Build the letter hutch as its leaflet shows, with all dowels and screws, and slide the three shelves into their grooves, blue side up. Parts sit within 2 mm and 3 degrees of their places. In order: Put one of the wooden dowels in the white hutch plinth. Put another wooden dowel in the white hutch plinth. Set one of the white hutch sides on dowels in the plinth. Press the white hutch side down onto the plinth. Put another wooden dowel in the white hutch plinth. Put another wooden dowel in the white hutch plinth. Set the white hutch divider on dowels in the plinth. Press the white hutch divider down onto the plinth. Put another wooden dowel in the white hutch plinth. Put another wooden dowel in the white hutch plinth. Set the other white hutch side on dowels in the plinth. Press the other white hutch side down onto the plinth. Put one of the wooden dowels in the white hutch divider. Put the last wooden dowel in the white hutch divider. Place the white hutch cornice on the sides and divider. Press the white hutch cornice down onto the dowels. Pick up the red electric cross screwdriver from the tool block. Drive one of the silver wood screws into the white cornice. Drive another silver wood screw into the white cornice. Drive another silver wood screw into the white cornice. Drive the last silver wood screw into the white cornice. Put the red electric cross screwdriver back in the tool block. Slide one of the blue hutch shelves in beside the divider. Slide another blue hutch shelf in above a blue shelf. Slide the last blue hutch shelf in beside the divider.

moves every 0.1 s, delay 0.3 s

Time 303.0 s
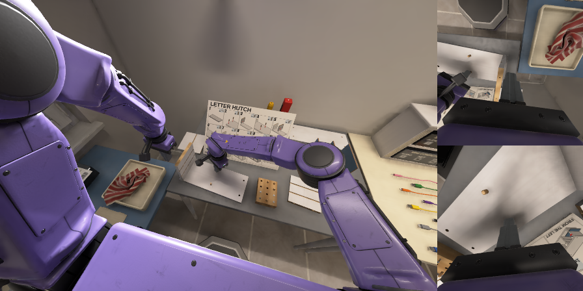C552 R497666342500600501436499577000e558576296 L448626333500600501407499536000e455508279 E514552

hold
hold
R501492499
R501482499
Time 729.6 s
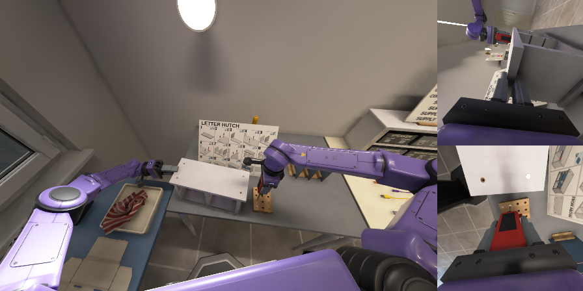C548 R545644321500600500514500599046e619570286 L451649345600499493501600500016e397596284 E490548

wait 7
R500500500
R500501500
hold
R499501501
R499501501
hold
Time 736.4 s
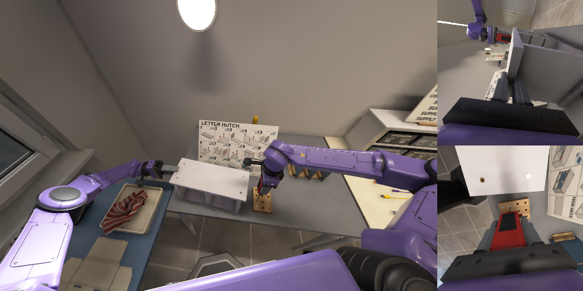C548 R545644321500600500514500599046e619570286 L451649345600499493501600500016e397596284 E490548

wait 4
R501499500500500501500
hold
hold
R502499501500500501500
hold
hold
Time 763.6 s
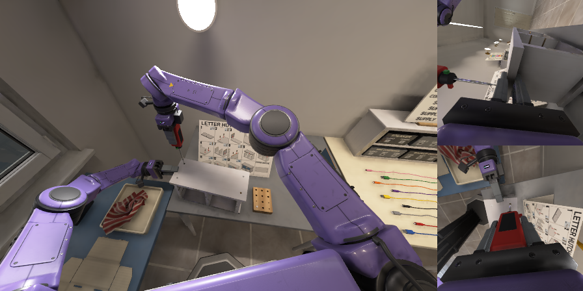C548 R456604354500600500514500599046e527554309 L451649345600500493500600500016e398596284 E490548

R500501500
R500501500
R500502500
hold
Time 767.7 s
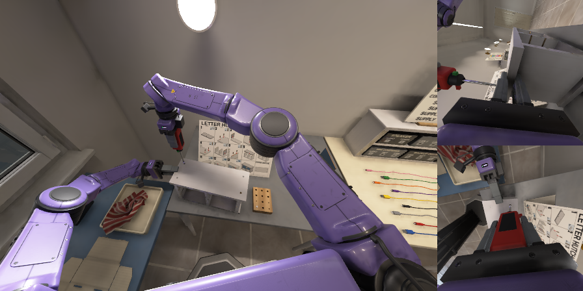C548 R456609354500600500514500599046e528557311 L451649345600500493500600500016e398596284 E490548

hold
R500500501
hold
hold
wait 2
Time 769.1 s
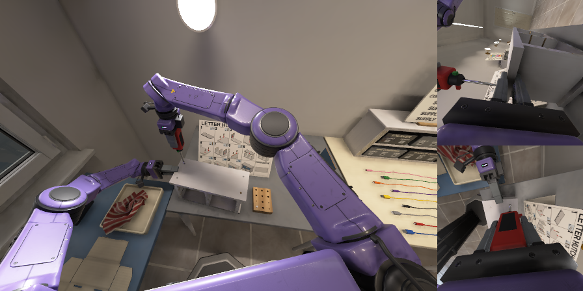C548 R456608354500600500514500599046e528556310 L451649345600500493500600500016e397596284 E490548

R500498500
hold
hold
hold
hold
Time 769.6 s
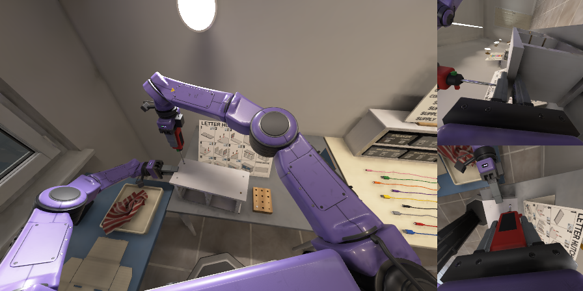C548 R456608354500600500514500599046e528556310 L451649345600500493500600500016e397596284 E490548

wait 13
R500500500
R500500499
hold
hold
hold
hold
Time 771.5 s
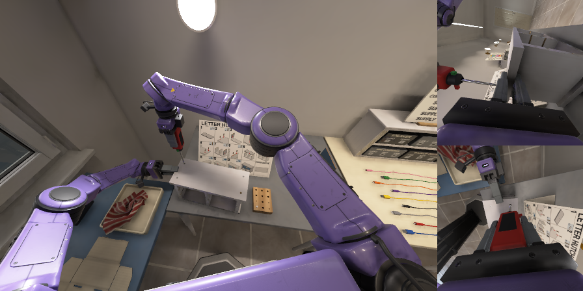C548 R456608354500600500514500599046e528556310 L451649345600500493500600500016e397596284 E490548

R500499500
hold
hold
hold
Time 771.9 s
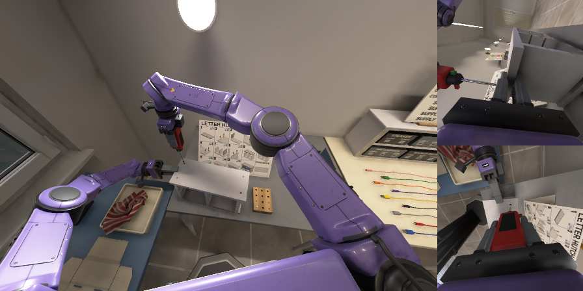C548 R456608354500600500514500599046e528556310 L451649345600500493500600500016e397596284 E490548

hold
R501499500500500501500
hold
R501499500500500501500
R501499500500500501500
R501499500
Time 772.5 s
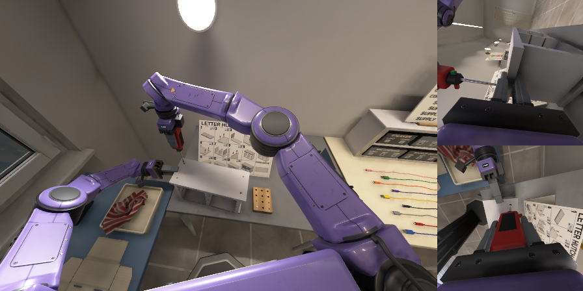C548 R456608354500600500514500599046e529556311 L451649345600500493500600500016e398596284 E490548

hold
hold
hold
hold
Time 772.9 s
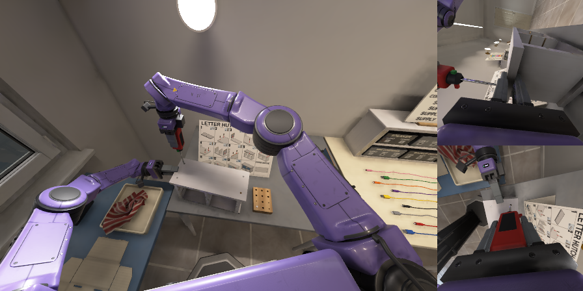C548 R457608354498600500514500599046e530556311 L451649345600500493500600500016e397596284 E490548

hold
hold
hold
hold
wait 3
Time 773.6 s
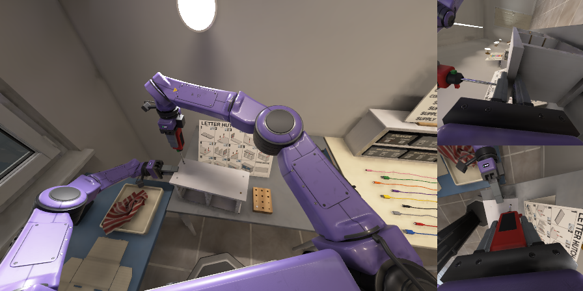C548 R457608354498600500514500599046e530556311 L451649345600500493500600500016e397596284 E490548

hold
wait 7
R500499501
hold
R501499501
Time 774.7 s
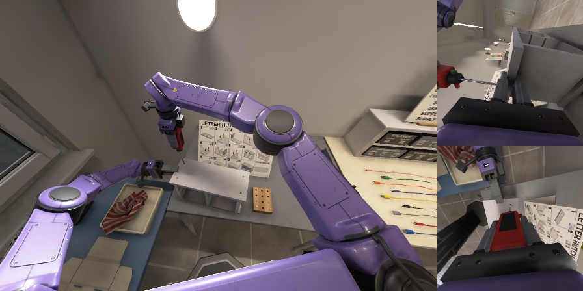C548 R457608354498600500514500599046e530556311 L451649345600500493500600500016e397596284 E490548

hold
hold
hold
hold
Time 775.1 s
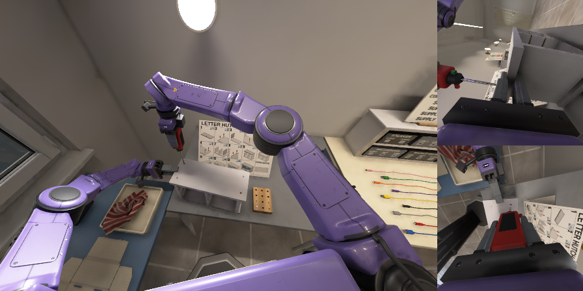C548 R457608354498600500514500599046e530556311 L451649345600500493500600500016e397596284 E490548

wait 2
R500500501
R500501501
R500501500
R500501500
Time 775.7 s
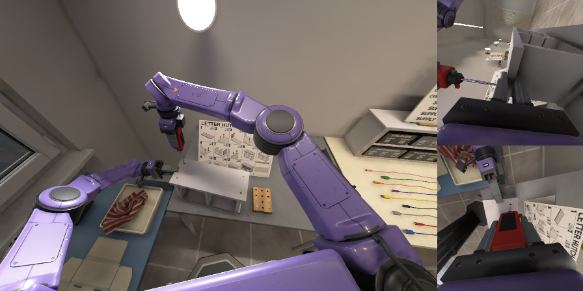C548 R457608354498600500514500599046e530556311 L451649345600500493500600500016e397596284 E490548

R500501500
R500502500
hold
R499501500
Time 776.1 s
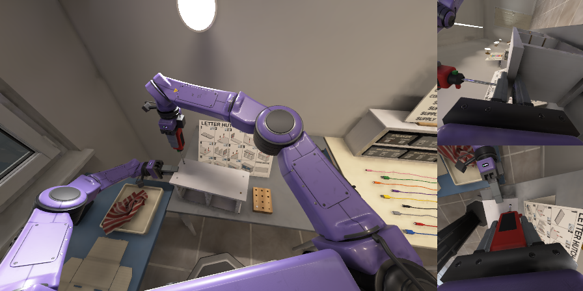C548 R457608354498600500514500599046e530556311 L451649345600500493500600500016e397596284 E490548

R500501500
hold
hold
hold
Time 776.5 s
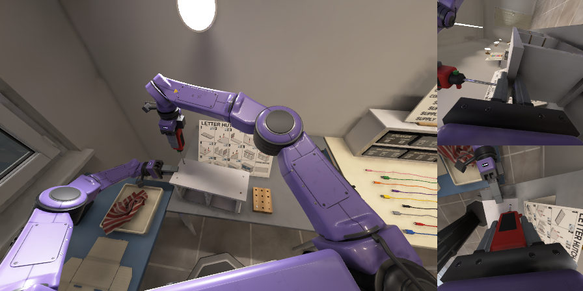C548 R457609354498600500514500599046e530556312 L451649345600500493500600500016e397596284 E490548

R500499501
hold
hold
hold
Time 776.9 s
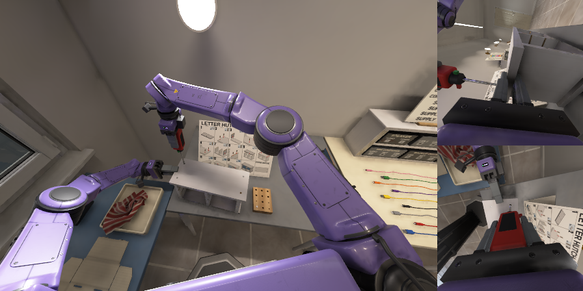C548 R457609354498600500514500599046e530556312 L451649345600500493500600500016e397596284 E490548

hold
R500500501
R500502501
R500504500
R500505500
hold
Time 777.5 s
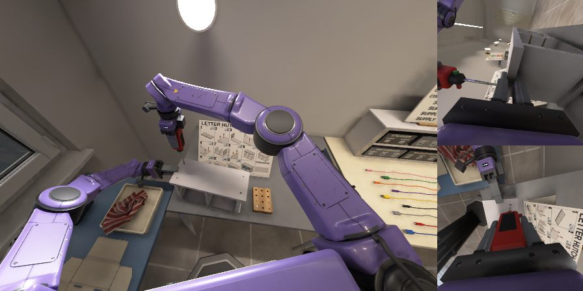C548 R457609354498600500514500599046e530556312 L451649345600500493500600500016e397596284 E490548

R499504501
hold
hold
hold
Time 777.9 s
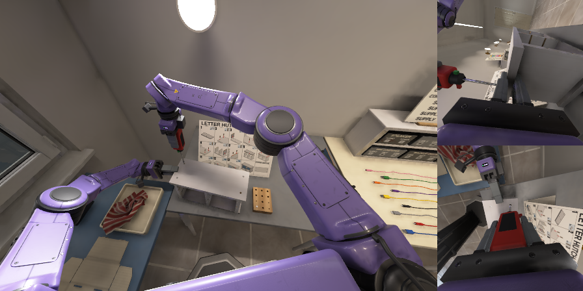C548 R457609354498600501514500599046e530556312 L451649345600500493500600500016e398596284 E490548

hold
hold
hold
hold
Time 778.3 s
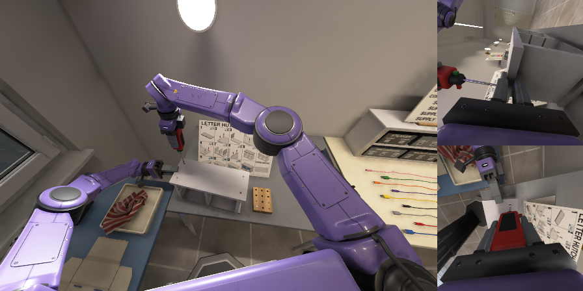C548 R457609354498600501514500599046e530556312 L451649345600500493500600500016e397596284 E490548

hold
R500504500
hold
hold
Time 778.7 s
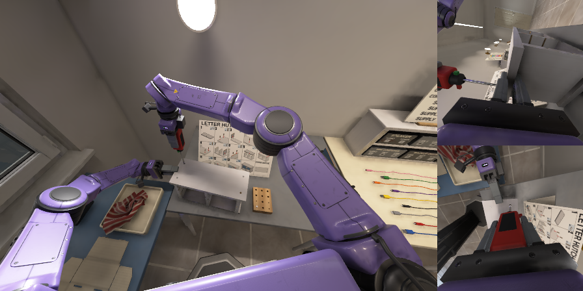C548 R457609354498600501514500599046e530556312 L451649345600500493500600500016e397596284 E490548

hold
hold
hold
R500499501500500500500
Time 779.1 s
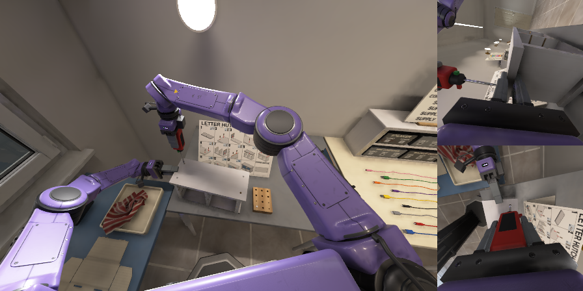C548 R457609354498600501514499599046e530556312 L451649345600500493500600500016e397596284 E490548

hold
hold
hold
hold
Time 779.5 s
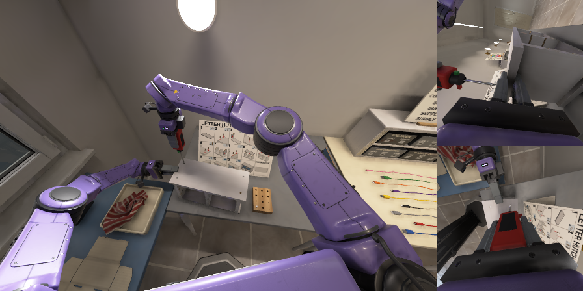C548 R457609354498600501513499599046e530556312 L451649345600500493500600500016e397596284 E490548

R500501500
R500503500
R500504500
hold
R500505501
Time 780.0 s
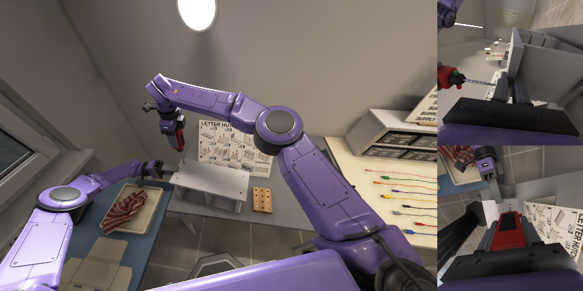C548 R457609354498600501513499599046e530556312 L451649345600500493500600500016e397596284 E490548

hold
R499506501
R499507501
hold
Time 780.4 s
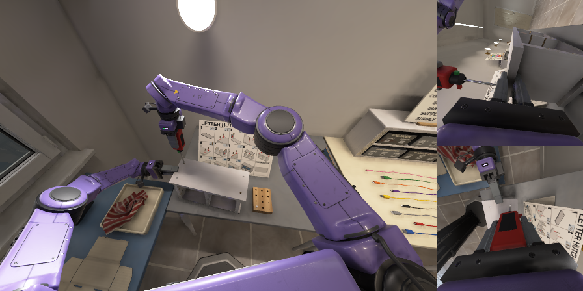C548 R457609354498600501513499599046e531556312 L451649345600500493500600500016e398596284 E490548

R500507501
hold
hold
R500507501
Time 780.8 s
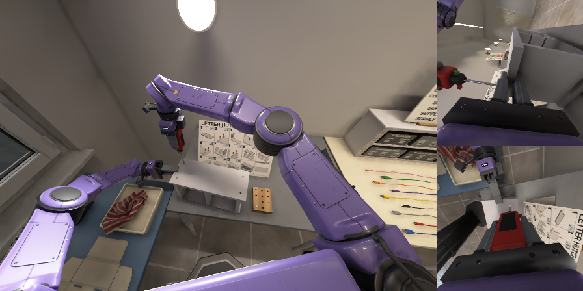C548 R457609354498600501513499599046e530557312 L451649345600500493500600500016e398596285 E490548

hold
R500508501
hold
hold
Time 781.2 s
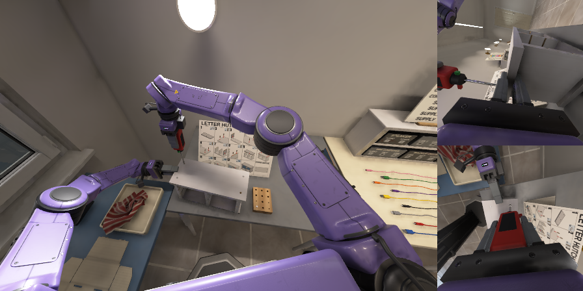C548 R457609354498600501513499599046e531557312 L451649345600500493500600500016e398596285 E490548

R499508501
hold
R500508501
R500509501
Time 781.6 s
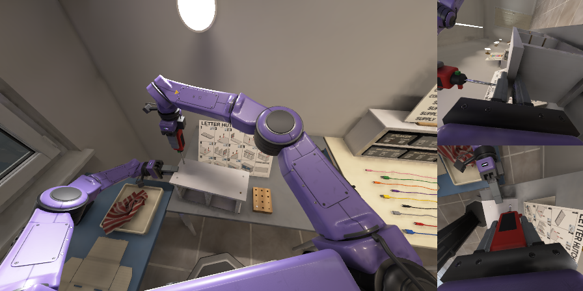C548 R457610354498600501513499599046e531557312 L451649345600500493500600500016e398596285 E490548

hold
hold
hold
R499509501
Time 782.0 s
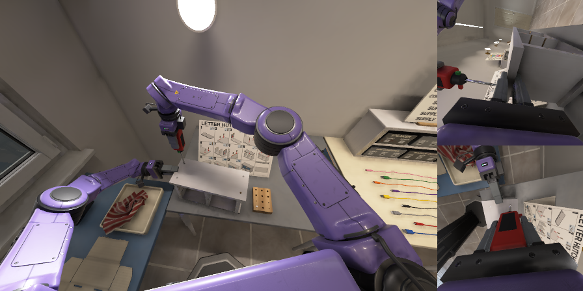C548 R457610354498600501513499599046e531557312 L451649345600500493500600500016e398596285 E490548

hold
R500509501
R500510501
hold
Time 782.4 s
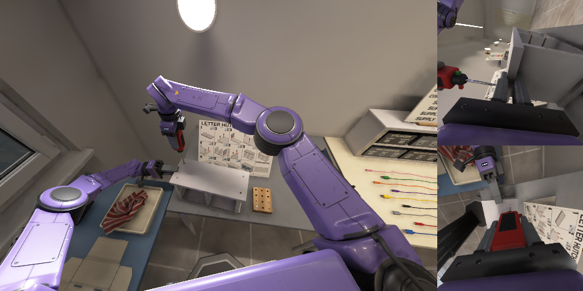C548 R457610354498600501513499599046e530557312 L451649345600500493500600500016e398596285 E490548

hold
R499510501
hold
hold
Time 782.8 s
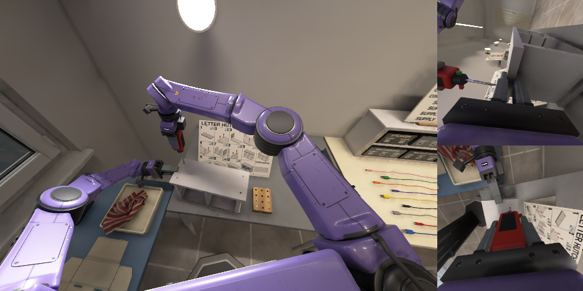C548 R457610354498600501513499599046e531557312 L451649345600500493500600500016e398596285 E490548

R500510500
R500510500
R500510501
R500510501
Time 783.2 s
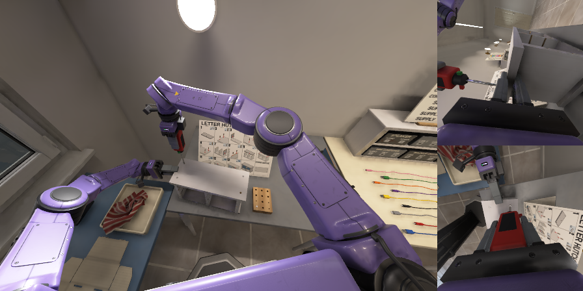C548 R457611354498600501513499599046e531557312 L451649345600500493500600500016e398596285 E490548

R500511501
R499511501499501499500
hold
hold
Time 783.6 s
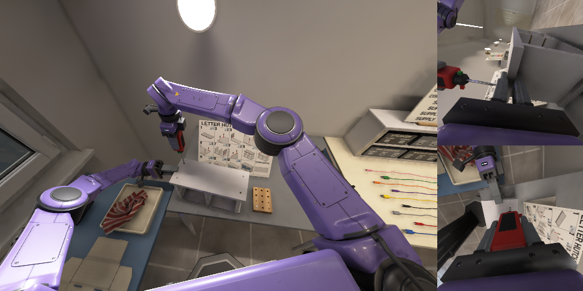C548 R457611354498600501513499599046e531557313 L451649345600500493500600500016e398596285 E490548

hold
hold
R500511501
hold
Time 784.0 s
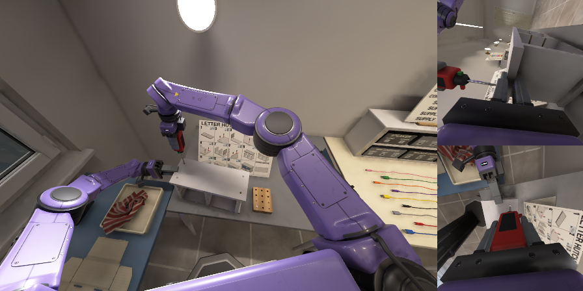C548 R457611354498600501513499599046e530558312 L451649345600500493500600500016e398596285 E490548

hold
hold
R500511500
hold
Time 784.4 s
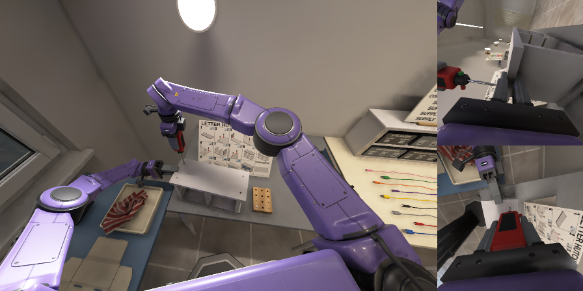C548 R457611354498600501513499599046e530558312 L451649345600500493500600500016e398596285 E490548

hold
hold
R499511501
hold
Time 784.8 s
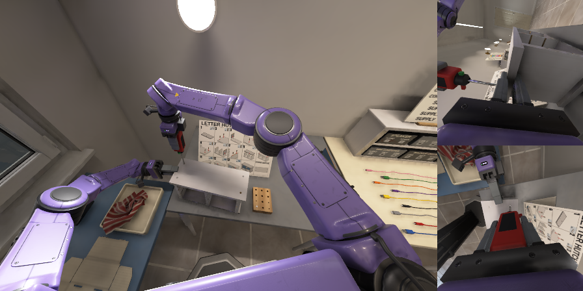C548 R457612354498600501512499599046e531558313 L451649345600500493500600500016e398596285 E490548

hold
hold
hold
R500511500
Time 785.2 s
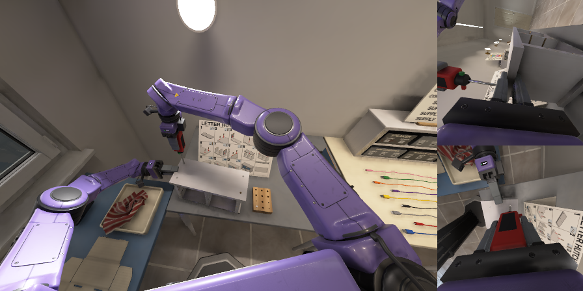C548 R457612354498600501513499599046e530558312 L451649345600500493500600500016e398596285 E490548

hold
hold
hold
hold
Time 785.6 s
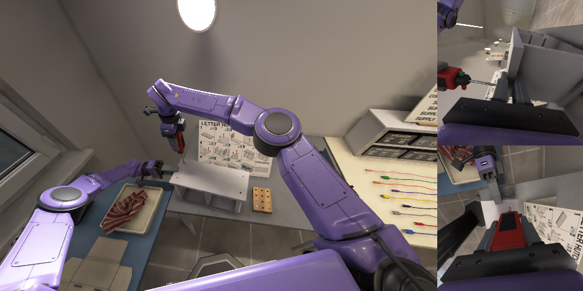C548 R457612354498600501512499599046e530558313 L451649345600500493500600500016e398596285 E490548

hold
R500511500
hold
hold
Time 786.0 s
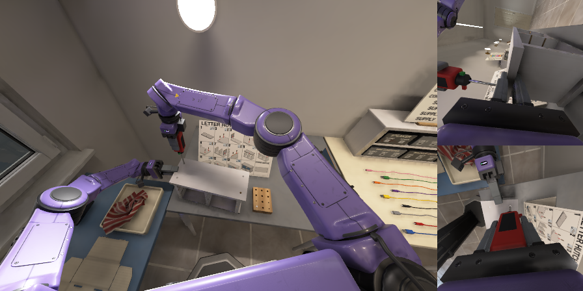C548 R457612354498600501512499599046e531558313 L451649345600500493500600500016e398596285 E490548

hold
hold
hold
R500511501498502500500
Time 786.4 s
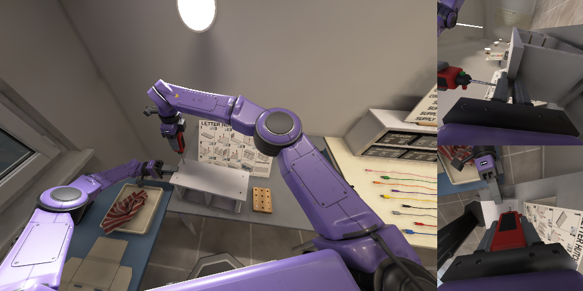C548 R457612354498600501512499599046e531558313 L451649345600500493500600500016e398596285 E490548

hold
hold
hold
hold
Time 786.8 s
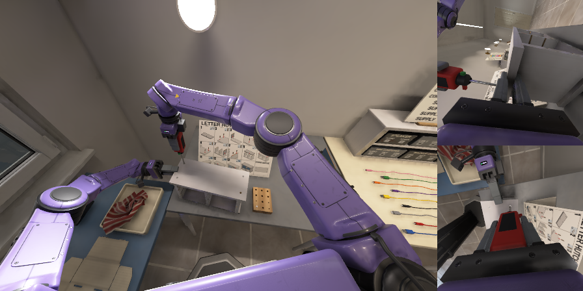C548 R457613354498600501512499599046e531558313 L451649345600500493500600500016e398596285 E490548

hold
R500511500
hold
hold
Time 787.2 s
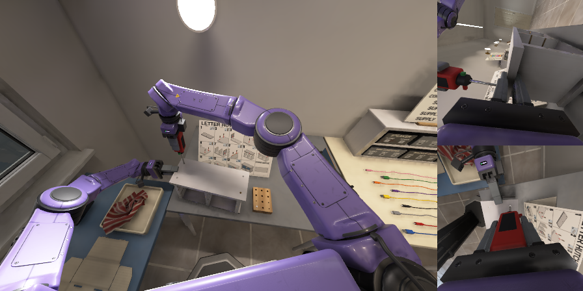C548 R457613354498600501513499599046e531558313 L451649345600500493500600500016e398596285 E490548

hold
hold
R499511501498502499500
hold
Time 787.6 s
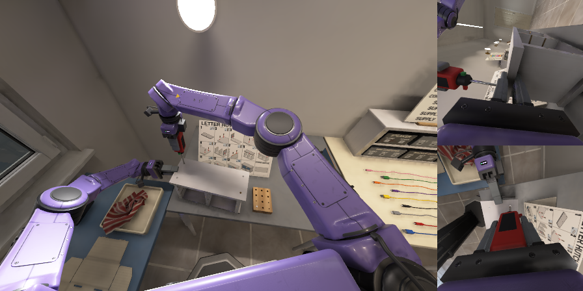C548 R457613354498600501512499599046e531558313 L451649345600500493500600500016e398596285 E490548

hold
R500510500
hold
hold
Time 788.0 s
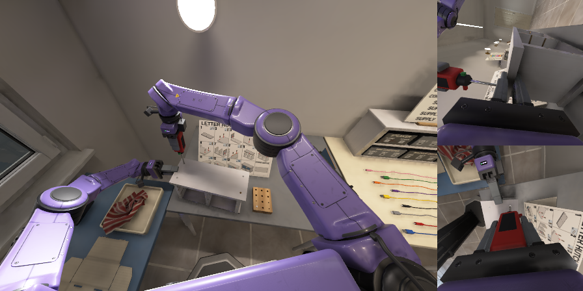C548 R457613354498600500512500599046e530558313 L451649345600500493500600500016e398596285 E490548

R500511500
hold
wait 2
R500510500
hold
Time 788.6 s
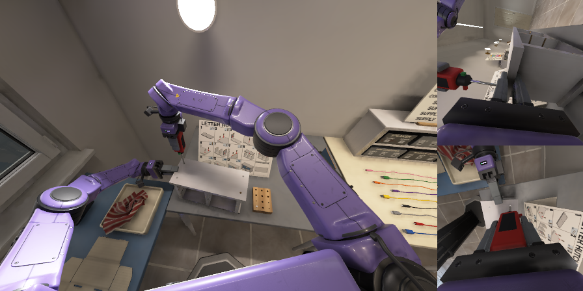C548 R457613354498600500512500599046e530558313 L451649345600500493500600500016e398596285 E490548

hold
R500511500
hold
hold
hold
R499500501500500500500
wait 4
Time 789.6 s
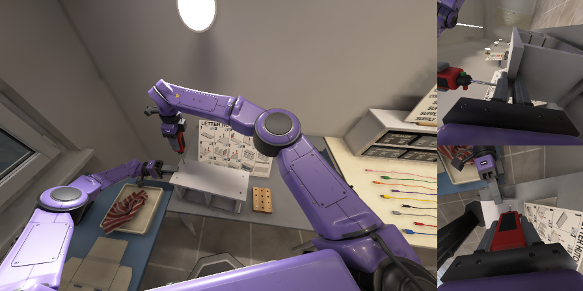C548 R457613354498600500512500599046e530558313 L451649345600500493500600500016e398596285 E490548

R500499500500500500500
hold
hold
hold
R500498500
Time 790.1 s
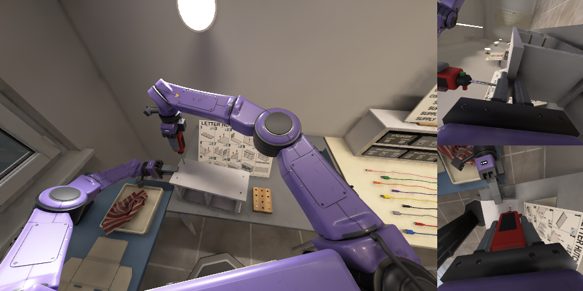C548 R457613354498600500512500599046e531558312 L451649345600500493500600500016e397596284 E490548

hold
hold
hold
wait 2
R500494500
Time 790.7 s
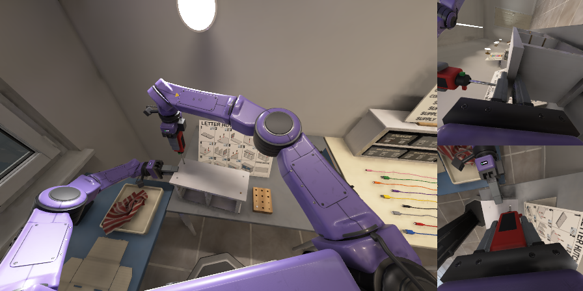C548 R457612354498600500512500599046e531558312 L451649345600500493500600500016e397596284 E490548

R501489500
R510486496
R521488492
R532492486
R539496483
R541498481499501499500
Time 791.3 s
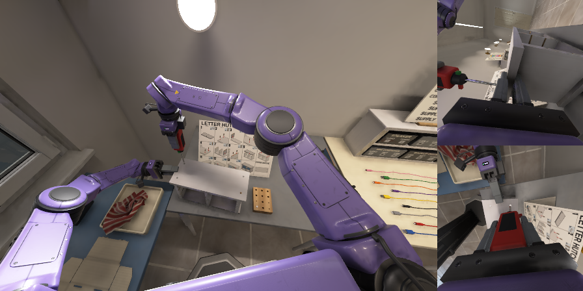C548 R459609353498600501512500599046e536555313 L452649345600500493500600500016e398596284 E490548

R542498481
R543498481
R544498480
R544498480
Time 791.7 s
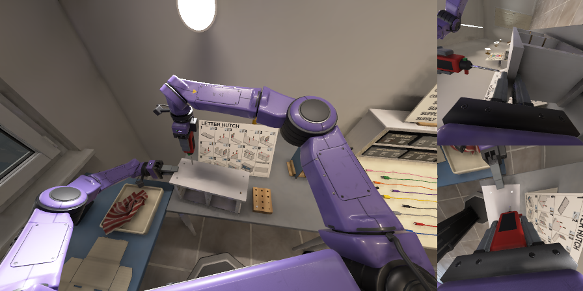C548 R470607348498600501512499599046e549552315 L451649345600499493501600500016e397596284 E490548

R544498479
R544499479
R543500479499501499500
R543500480
